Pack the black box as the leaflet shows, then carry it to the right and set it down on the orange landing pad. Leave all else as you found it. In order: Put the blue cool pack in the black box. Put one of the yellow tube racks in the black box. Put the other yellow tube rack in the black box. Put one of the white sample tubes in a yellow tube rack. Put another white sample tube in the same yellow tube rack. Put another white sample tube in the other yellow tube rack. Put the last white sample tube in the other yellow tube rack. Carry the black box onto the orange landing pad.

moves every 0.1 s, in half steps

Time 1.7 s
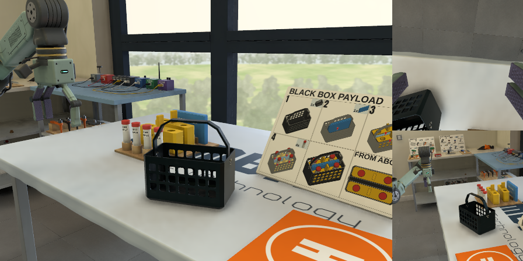C514 R421546458500600500420500560120e356525506

hold
R500496500
R500482500e500482500
R500466500e500464500
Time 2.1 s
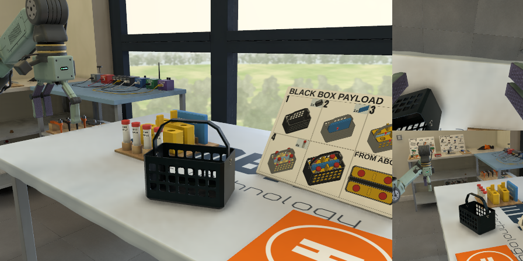C514 R421543458500600500420500560120e356523506

R500454500e500454500
R500448500e501452498
R500448500e503454499
R500454500e502456501
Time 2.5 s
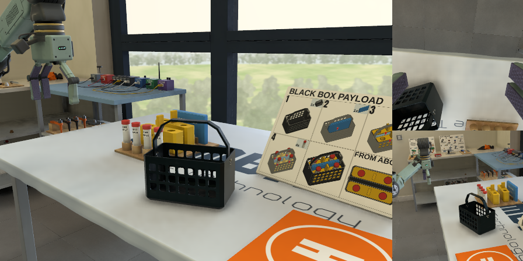C514 R421533458500600500420500560120e356513506

R500460500e500458500
R500460500e498458499
R500470500e497466501
R500486500e499480504
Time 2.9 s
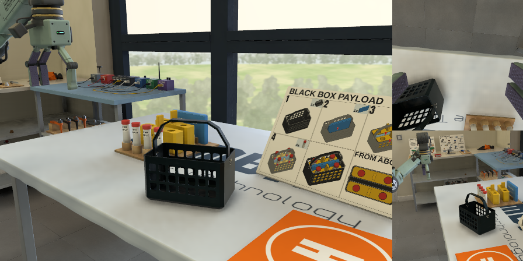C514 R421525458500600500420500560120e356504506

hold
hold
hold
hold
hold
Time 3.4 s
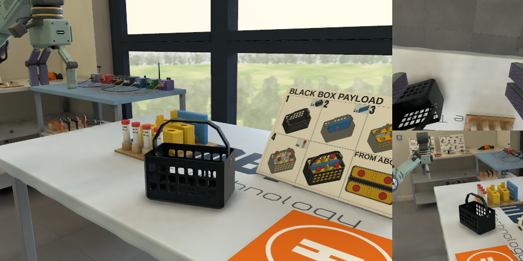C514 R421525458500600500420500560120e356504507

B505501500
B514503500
B525506500
B535508500
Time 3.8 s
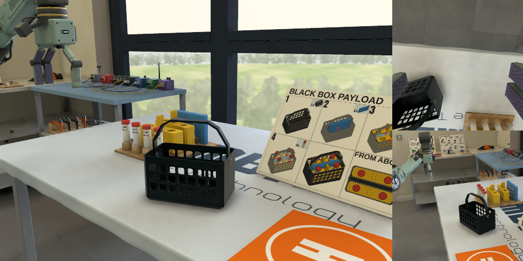C514 R423525463500600500420500560120e358503512

B545510500
B552512500
B559514500
B563515500
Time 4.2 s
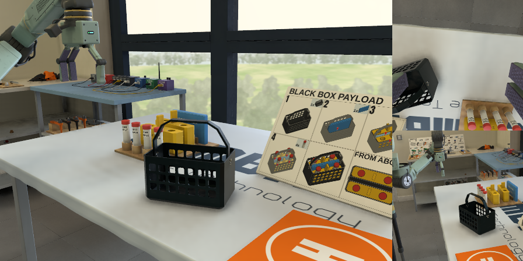C514 R432525483500600500420500560120e367503532

B565515500
B565515500
B565515500
B563514499
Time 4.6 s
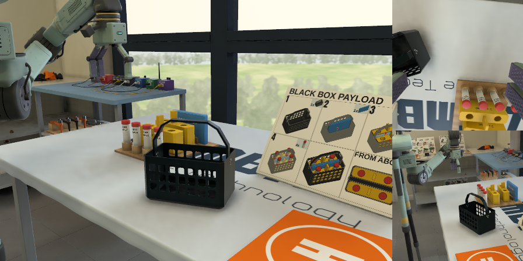C514 R444525509500600500420500560120e379503558

B557513499
B550511500
B540509500
B532507500
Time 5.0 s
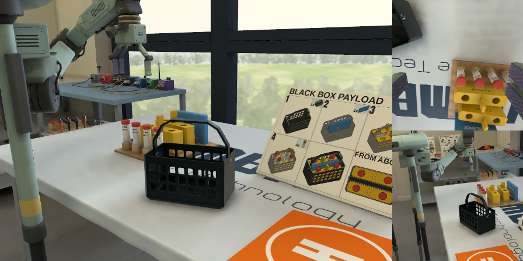C514 R454526530500600500420500561120e388504579

B522505500
B511503500
hold
hold
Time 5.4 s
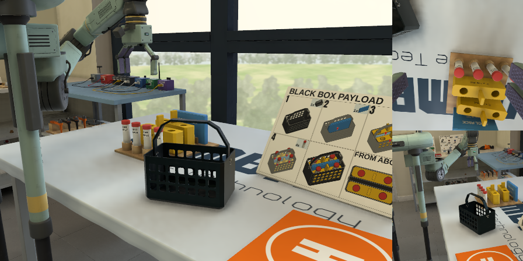C514 R456525536500600500420500561120e391504585

hold
hold
hold
hold
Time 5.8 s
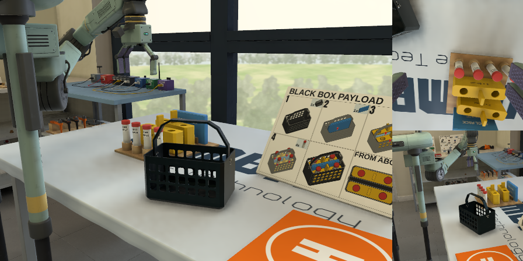C514 R456525535500600500420500561120e391504584

R510508520500498500500e479486493
R521516545500494500500e460474487
R533524572500476500500e465484491
R543530588500458500490e482496496
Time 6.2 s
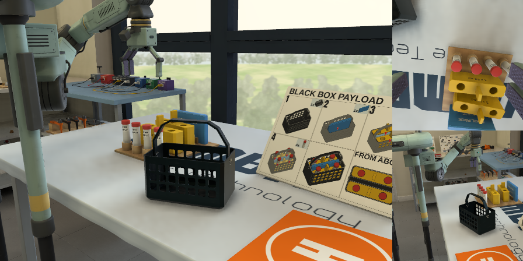C514 R460528544499600500416500554120e385500583

R547534593500444500500
R545534593503438499479
R546536597503438499500
R547536602503440499481
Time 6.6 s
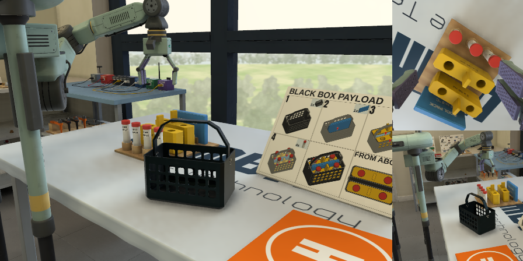C514 R470536564499600499401499515097e386500583

R550536605503438499500
R551534601503438499479
R549534600503438499500
R545532599503440499483
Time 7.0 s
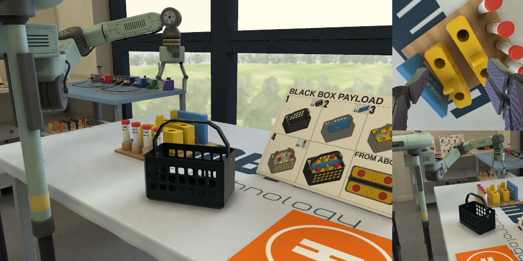C514 R480543586499600499405499470073e393501584

R544532597503438497500
R543532594503438499490
R542532590503446499500
R540532583503460499500
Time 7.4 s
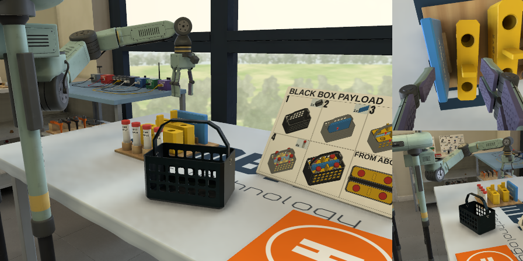C514 R489550606499600499426499432060e403504584

R527536559503478499500
R514536534
R506524515
hold
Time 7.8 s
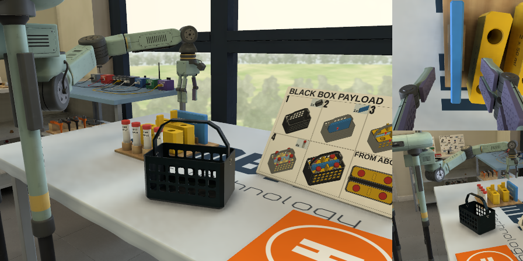C514 R493557615500600499433499426060e409508585

hold
hold
R502518501500500500488
R501538503500502500476
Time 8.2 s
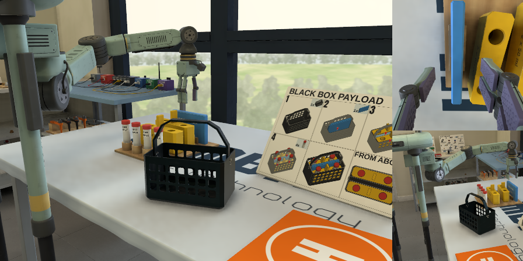C514 R493558615500600500433500426059e409509585

R499552502
R497556503501502498479
R497550501
R498538499500500500500
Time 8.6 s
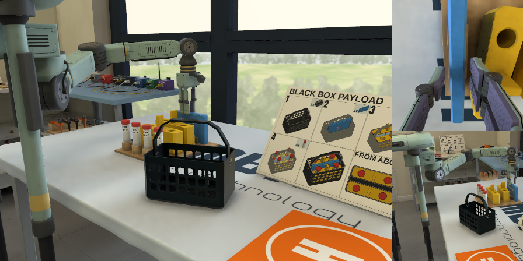C514 R493569615500600500432500427033e407514587

R498522499
hold
hold
R500498500500500500467
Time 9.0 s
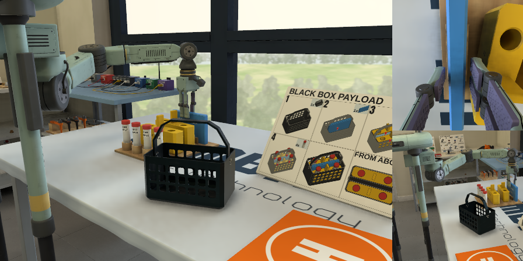C514 R493572615500600500432500426033e407515587

hold
hold
hold
hold
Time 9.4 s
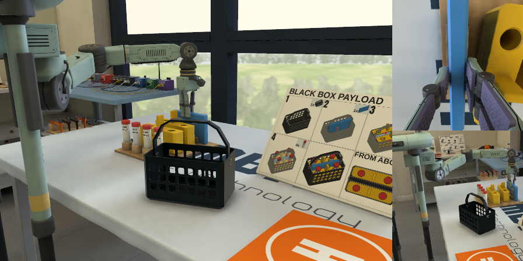C514 R493572615500600500432500426021e407515587

hold
hold
hold
hold
hold
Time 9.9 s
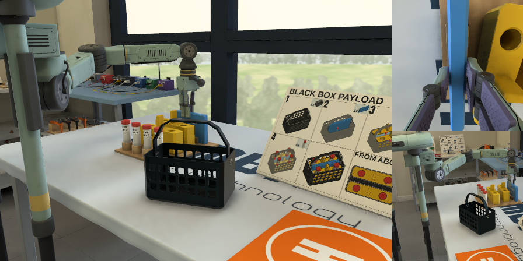C514 R493572615500600500432500426021e407515587

R500474500
R501448498
R508428494
R518424489
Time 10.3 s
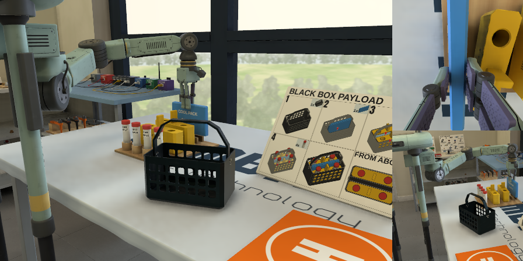C514 R494561615500600500432500426021e408511586

R540424475
R554426459
R558434439500496500500
R553442427501492498500
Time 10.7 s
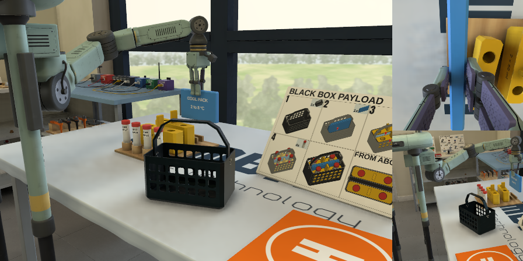C514 R505547605500600499434500425021e418504582

R541456414501490498500
R528466402500490500500
R515474397500490500500
R506478392500488500500
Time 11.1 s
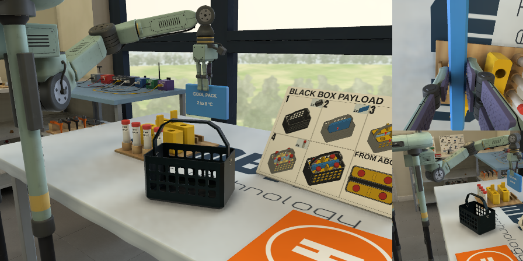C514 R510541584500600501440501420021e421498579

R498486390500488500500
R496490385498490499500
R491492387497490501500e504492495
R489488391497490501500e511502497
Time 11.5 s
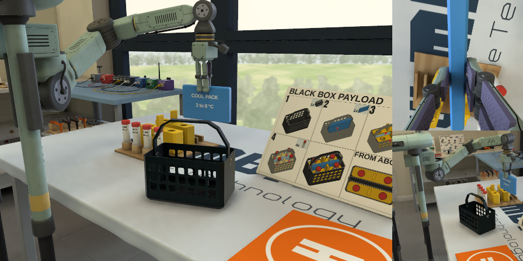C514 R509539560500600501447501415021e421495577

R488488395498490499500e515496494
R488490395498488499500e516490489
R488488395497488501500e528504490
R487488393497488501500e535506488
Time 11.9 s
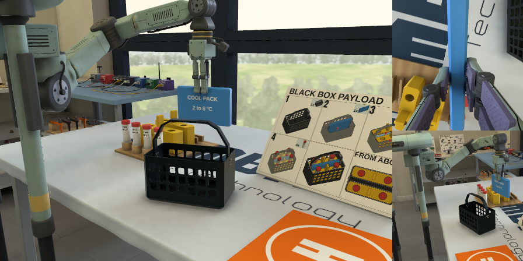C514 R506537537500600500454500411021e425494575

R487490393495488503500e533494483
R487492393490488505500e533492481
R487488386485486506500e547512484
R488486389485486506500e550516483
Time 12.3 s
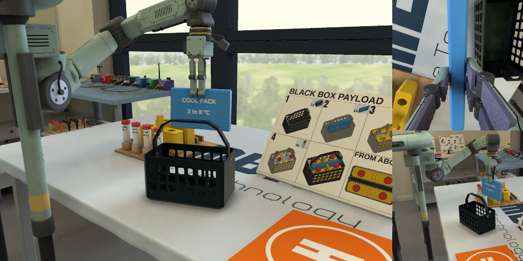C514 R504535514497600492464492407021e433494572

R487490393484490505500
R484496400484494505500
R488512429486496504500
R497526457491498503500
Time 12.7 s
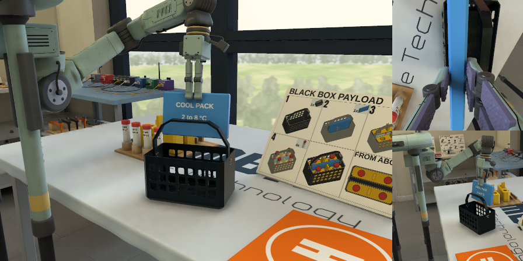C514 R501536495495598483468482407021e441496568

R501522484
R501506496
hold
R500496500498500499500
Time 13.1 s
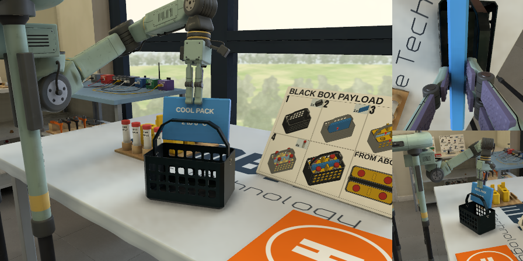C514 R501538494494598481469480407021e442497568

R500500500
R499516502497500501500
R501534503496502501500
R500552500493502502500
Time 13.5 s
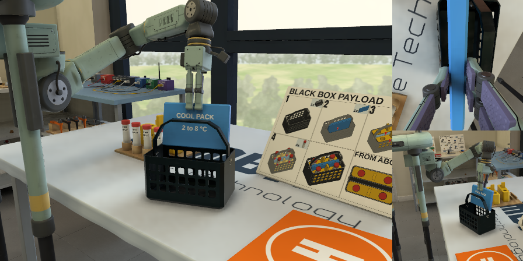C514 R501544494494598479468478408021e442500569

R497562497493500502500
R496566492495500503500
R499560491
R497558491
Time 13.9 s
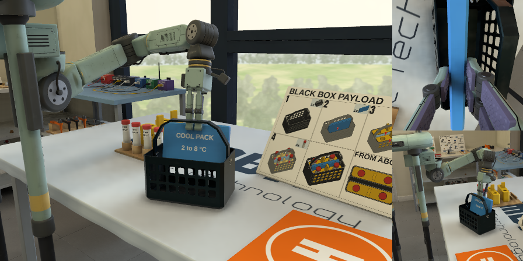C514 R501558493492597476468475409021e443507572

R495558490
R496550488
R497544489
R497536489
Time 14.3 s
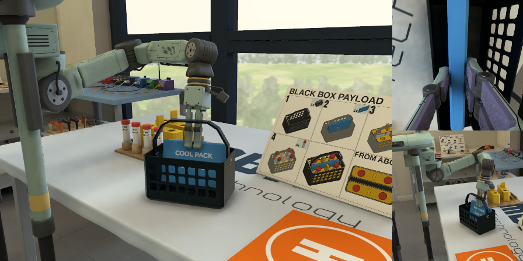C514 R500569490492597476468475409021e445512572

R499528491
R498522493
R499518497500500500515
R498512499500500500506
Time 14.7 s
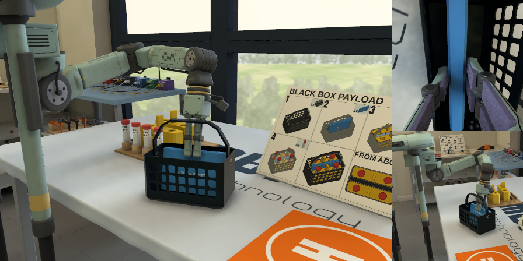C514 R500574489492597476468475409025e446514572

hold
hold
hold
R499496497495500503500
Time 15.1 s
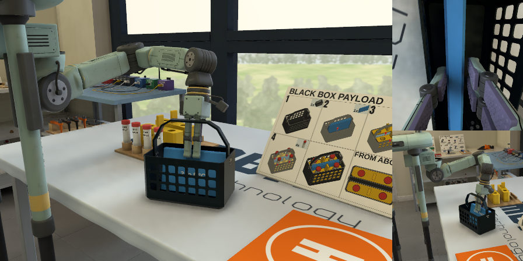C514 R500574489492597476468475409027e446514572

R497494495488500504500
R496492492484500505500
R497494491484500505507
R496494486481500506500
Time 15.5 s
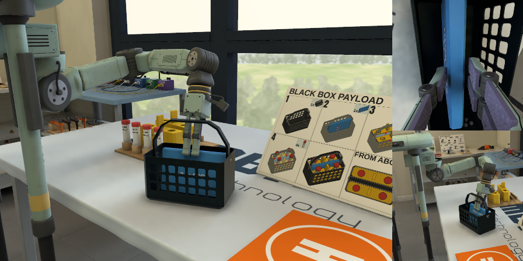C514 R499573487489593465469464412031e444519574

R495494484480500508500
R494494487479500508500
R496496492479500506500
R498498493481500506500
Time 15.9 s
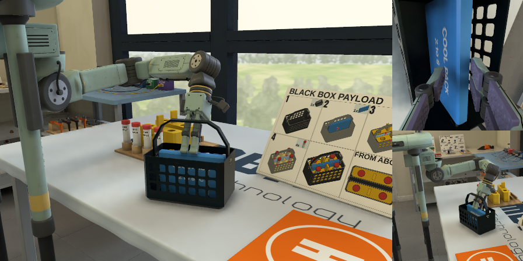C514 R498572485484586451472449419034e443526576

R496500492483500507500
R497500495488500504500
hold
hold
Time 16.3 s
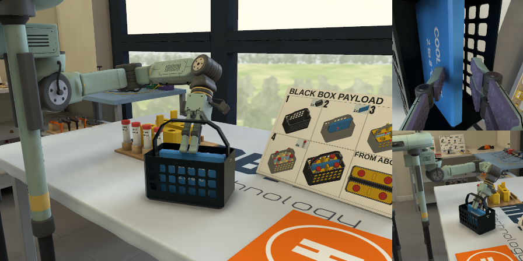C514 R498572484482582445473442423034e442531577

hold
R504480514
R510458528
R514438549
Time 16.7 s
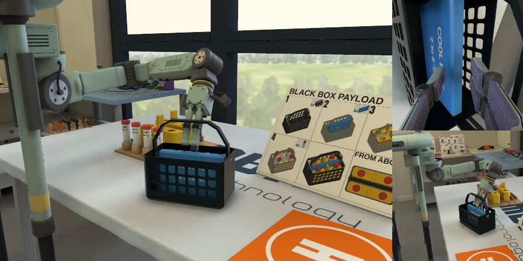C514 R499566488482582446473443423034e441529578

R514430566
R511436583502496501500
R503454594506490502500
R491466604511480504500
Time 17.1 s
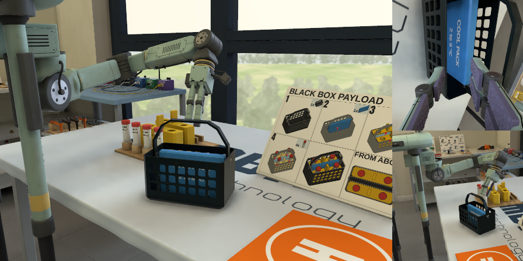C514 R500553506484583447478445420034e434523581

R478474606517470506504
R467480607523462506500
R461486599525460506509
R458490596523458507500
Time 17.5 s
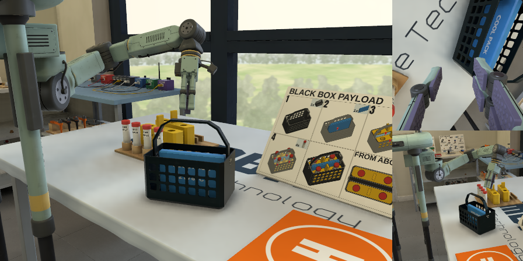C514 R493549529494591458504458409043e416514585

R453492598523458507506e409468508
R449496599525458506500
R449498599525458506508
R450502601527456507500
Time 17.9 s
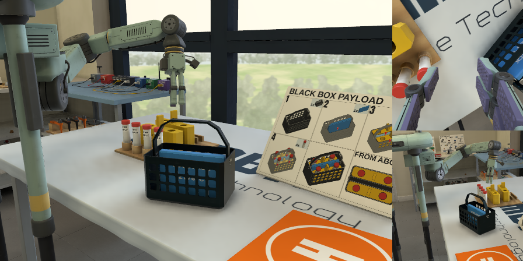C514 R482549550502597474535475410054e397507586

R451504604527454509508
R451506604527450509500
R454506603527452507500e446478484
R452508600525460506500e453492489
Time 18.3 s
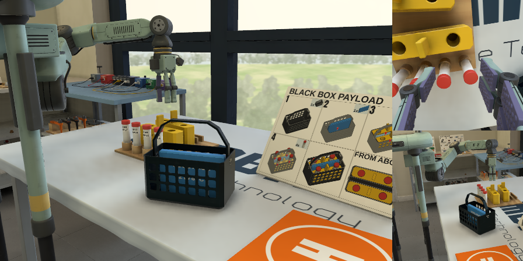C514 R472550573502600494566494425059e382500582

R458510589517472506500
R471520564510484503500
R488528536
R498522514
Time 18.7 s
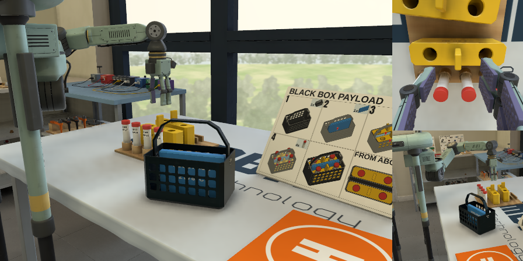C514 R466554585500600500573499432059e376501581

hold
hold
hold
hold
hold
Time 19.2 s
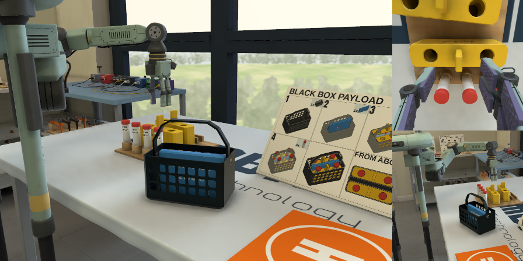C514 R466555585500600500573500432059e376502581

R500512500500500500489
R502524501500500500477
R503532499
R501532496500500500473
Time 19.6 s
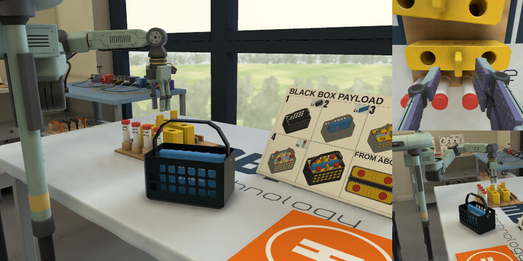C514 R467560584500600500573500432041e376503582

R499536497
R499540497500500500487
R500538500
R500530500
